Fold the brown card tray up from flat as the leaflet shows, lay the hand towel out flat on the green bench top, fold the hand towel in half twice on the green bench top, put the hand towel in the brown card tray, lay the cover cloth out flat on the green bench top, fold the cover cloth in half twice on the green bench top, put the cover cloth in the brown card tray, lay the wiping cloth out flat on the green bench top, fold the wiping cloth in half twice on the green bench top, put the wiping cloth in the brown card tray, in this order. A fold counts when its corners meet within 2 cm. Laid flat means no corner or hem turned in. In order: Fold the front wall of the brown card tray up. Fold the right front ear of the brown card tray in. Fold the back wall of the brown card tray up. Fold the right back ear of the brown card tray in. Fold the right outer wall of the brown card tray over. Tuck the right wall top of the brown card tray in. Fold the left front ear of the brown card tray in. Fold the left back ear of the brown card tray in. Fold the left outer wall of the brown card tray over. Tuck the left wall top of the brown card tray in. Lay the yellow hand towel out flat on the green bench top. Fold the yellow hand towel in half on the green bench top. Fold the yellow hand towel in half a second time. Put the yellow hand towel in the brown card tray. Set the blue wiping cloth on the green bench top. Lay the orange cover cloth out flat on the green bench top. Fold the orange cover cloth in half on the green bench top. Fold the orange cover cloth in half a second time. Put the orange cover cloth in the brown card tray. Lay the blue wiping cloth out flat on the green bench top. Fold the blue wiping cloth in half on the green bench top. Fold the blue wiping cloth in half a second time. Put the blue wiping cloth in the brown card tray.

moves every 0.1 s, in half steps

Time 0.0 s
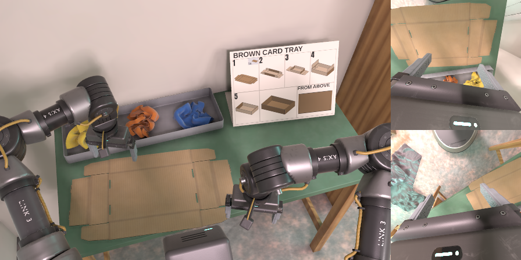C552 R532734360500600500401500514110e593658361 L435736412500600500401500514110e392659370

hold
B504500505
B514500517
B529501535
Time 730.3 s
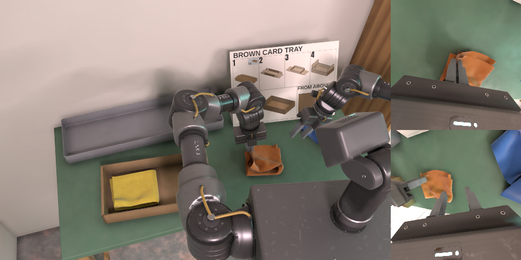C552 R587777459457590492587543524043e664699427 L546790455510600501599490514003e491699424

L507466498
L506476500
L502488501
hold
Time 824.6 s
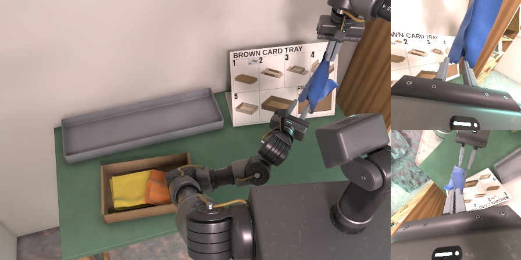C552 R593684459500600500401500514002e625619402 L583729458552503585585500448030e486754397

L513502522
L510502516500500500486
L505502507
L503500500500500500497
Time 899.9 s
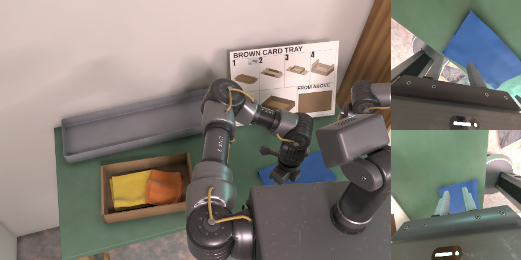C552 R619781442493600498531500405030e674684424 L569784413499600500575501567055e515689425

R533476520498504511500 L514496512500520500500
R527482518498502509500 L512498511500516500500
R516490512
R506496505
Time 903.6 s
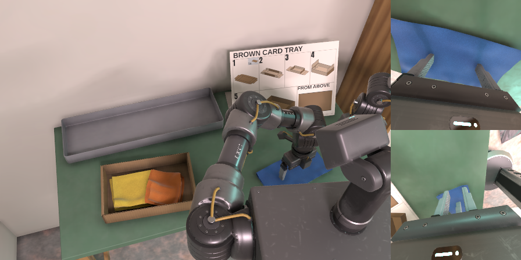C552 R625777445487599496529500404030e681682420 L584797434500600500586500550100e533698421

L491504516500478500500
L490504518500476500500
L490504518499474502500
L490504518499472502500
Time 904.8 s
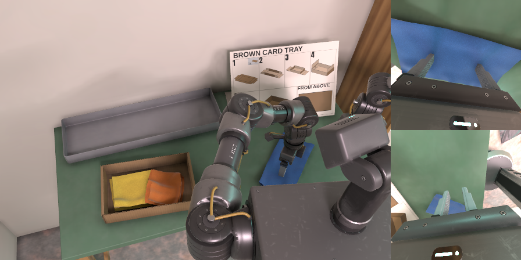C552 R624778446487599496529500404030e681682420 L579797442500600500548500588100e528702422

hold
hold
L495502503500486500500
L492502506500472500500
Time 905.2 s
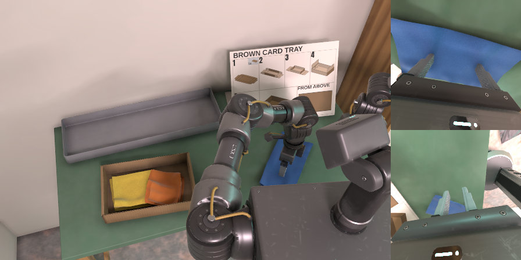C552 R625778445487599496529500404030e681682420 L578797442500600500542500591100e528702422

L489502506500464500500
L492502503499464502500
L494502500499466502500
L494502500500468500500
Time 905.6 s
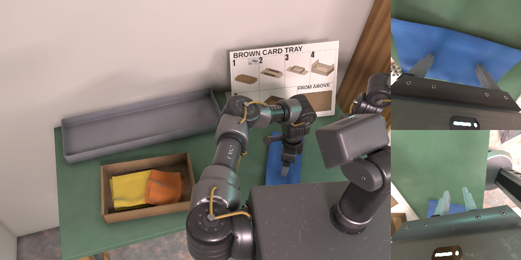C552 R625777445487599496529500404030e681682420 L577797443500600500519500598100e527704422

L493502502500470500500
L494502500499470502500
L494502500499472502500
L496504499500474500500
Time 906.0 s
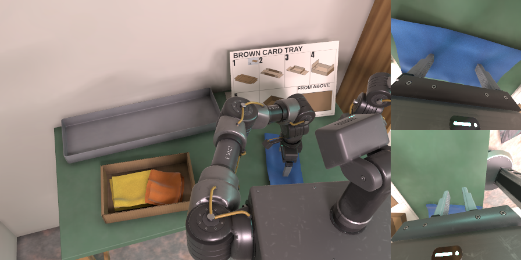C552 R624777445487599496529500404030e681682420 L576797444500600500500500600100e525705422

L496504499500476500500
L496502499500478500500
L497502500499480502500
L497504500499482502500
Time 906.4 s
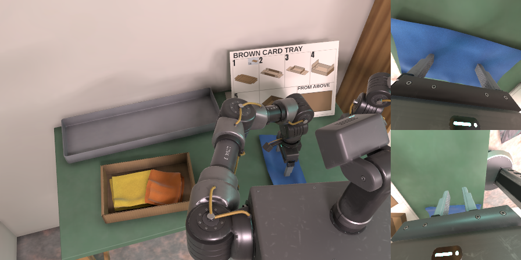C552 R624777445487599496529500404030e681682420 L576797444500600500486500599100e524706422

L498504499500484500500
L497502497500486500500
L497502497498486499500
L498502499498488499500
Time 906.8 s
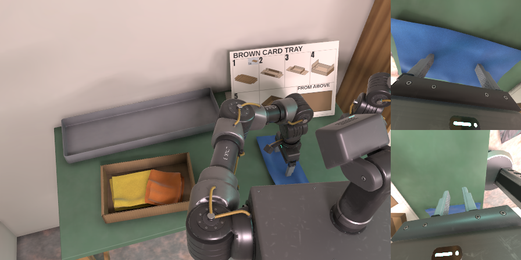C552 R624778446487599496529500404030e681682420 L575797443500600500476500597100e524707422

L500492500500492500500e500488503
L500482500
L500470500e500462506
L496464502500500500486e496454507
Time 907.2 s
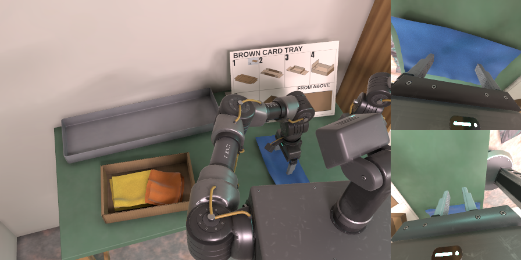C552 R625777446487599496529500404030e681682420 L575793444500600500474500597100e523703423

L489458504e488446508
L479454509498500499460e477448509
L466452518500500497469
L458460524500500494469
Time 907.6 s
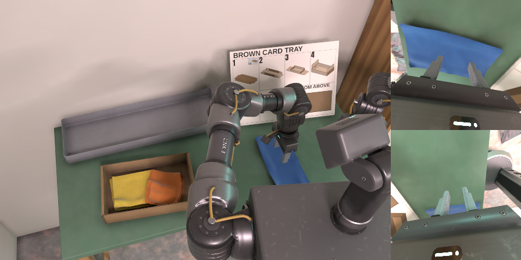C552 R625777446487599496529500404030e681682420 L572785445501600500474500597061e519693424

L452470525500500494500
L455480524501500496491
L460488521501500496500
L467494519501500496496
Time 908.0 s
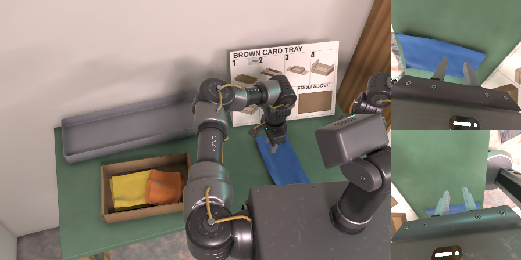C552 R624777446487599496529500404030e681682420 L562780451505600501474501597034e509690426

L473496519501500496500
L478498516
L485498508e489492501
hold
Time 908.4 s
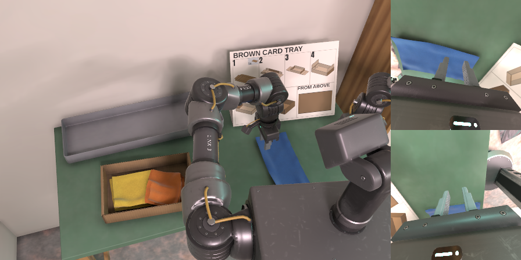C552 R624777446487599496529500404030e681682420 L558780453506600501474501597034e504689426

hold
hold
L500500500
R495500503 L500502503
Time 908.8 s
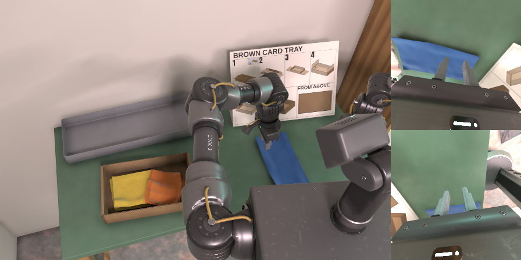C552 R625778446487599496529500404030e681682420 L558780453506600501474501597034e504689426

R485504511500500503500 L499504507
R476506519499502504500 L499506510
R471506525 L498508514498500499500
R462506531499502504500 L498512517
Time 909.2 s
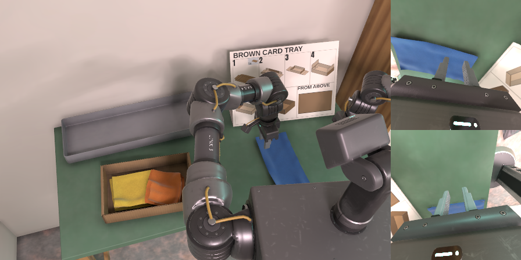C552 R620779450485599496528500404030e678683422 L558781456507600500474501597034e505690426

R456508536499500504500 L496514520500500497500
R449510543498502506505 L499516523
R444510549499502507500 L499518526498500499500
R443510551499502507500e439510524 L499520528498500499500
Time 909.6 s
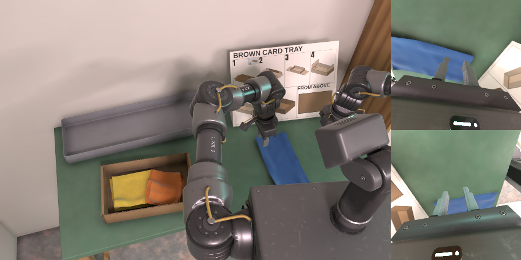C552 R609781458480598494527500404035e668686427 L558785460508600499474503597034e507692426

R443510554499502507500 L499518528
R444510552499502507500 L500518527498500499500
R445512548 L499518523
R449508543499500504500 L497514524
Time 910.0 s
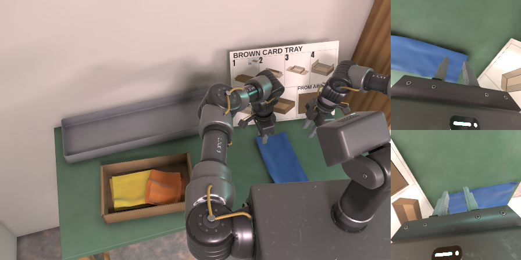C552 R598783469476597493526500404035e654689431 L558788466509600498474504597034e513695425

R457508537499500504503 L499510520
R467508529499502504500 L498510514
R472504523 L499508513498500499500
R480500517500502503500 L499506507
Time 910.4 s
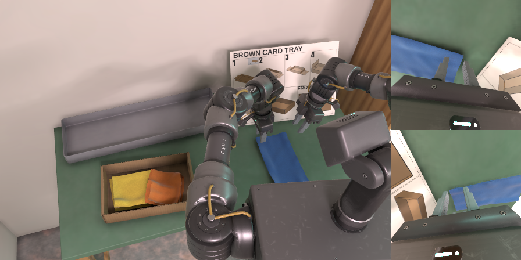C552 R591784474474596492526499403038e643692432 L557790469509600497474505597034e517697424

R491500508502500501503 L499502504
R497500503502500501496
hold
hold
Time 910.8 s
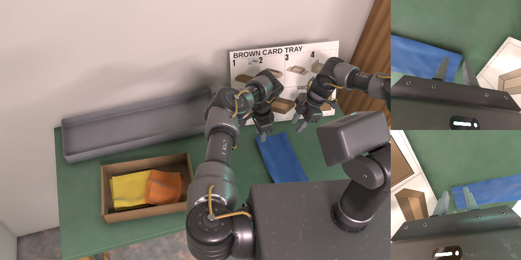C552 R590784475473596493526500403034e642692432 L557791469509600497474505597034e518698424

hold
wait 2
L499508502502500501500
L497518503
L499524502500500503500
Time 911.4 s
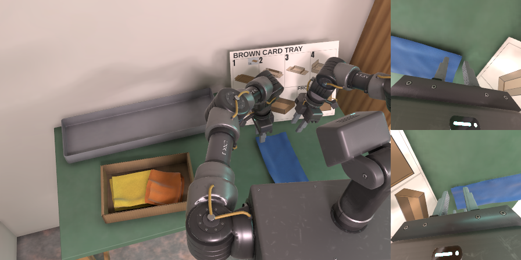C552 R590784475473596493526500403034e642692432 L557792469509600498474504597034e519699424

L499524502
L499524502
L500524500
L501516498
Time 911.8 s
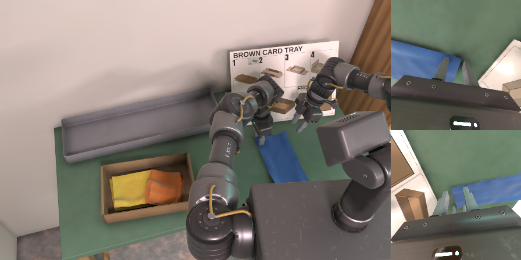C552 R591784475473596493526500403034e642692432 L557797470508600498474504597034e522703423

L500506500500500500496
L501506498
L501506496500500500491
L501506496
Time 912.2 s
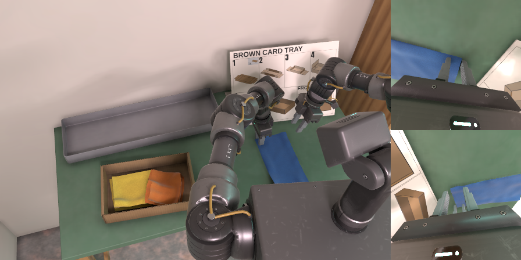C552 R591784475473596493526500403034e642692432 L557797469507600498474504597025e522703423

L501506496500500500494
R500500500 L502506494
L502506491500500500494
L502506491
